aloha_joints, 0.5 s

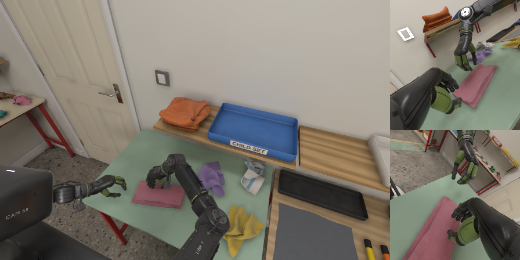R joints 60 12 -70 71 88 -69 -57, 465 58 94, 0 0 -100, -25 97 0, 30, tips 15 24 124, 21 69 125, 4 69 125, -12 70 121, -27 72 109. L joints -14 68 -26 129 4 -19 62, 370 196 110, 29 -37 -88, -85 31 -42, 22, tips 16 -28 124, 21 -66 125, 4 -65 125, -13 -66 122, -28 -68 109. Torso joints 449. Base. Camera 65 -306 923, 69 28 -67, 38 -92 0
[-0.244, 1.180, -0.446, 2.255, 0.061, -0.325, 1.089, 0.23, 0.016, -0.028, 0.124, 0.021, -0.066, 0.125, 0.004, -0.065, 0.125, -0.013, -0.066, 0.122, -0.028, -0.068, 0.109, 1.039, 0.205, -1.221, 1.231, 1.536, -1.205, -0.996, 0.31, 0.015, 0.024, 0.124, 0.021, 0.069, 0.125, 0.004, 0.069, 0.125, -0.012, 0.070, 0.121, -0.027, 0.072, 0.109, 0.449, 0.000, 0.000, 0.000]

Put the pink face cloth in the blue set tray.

[-0.244, 1.180, -0.447, 2.254, 0.062, -0.324, 1.089, 0.23, 0.015, -0.028, 0.124, 0.021, -0.066, 0.125, 0.004, -0.065, 0.125, -0.013, -0.066, 0.122, -0.028, -0.067, 0.109, 1.013, 0.172, -1.223, 1.147, 1.530, -1.181, -1.060, 0.78, 0.015, 0.001, 0.124, 0.021, 0.092, 0.125, 0.004, 0.091, 0.125, -0.012, 0.092, 0.122, -0.027, 0.092, 0.109, 0.449, 0.000, 0.000, 0.000]
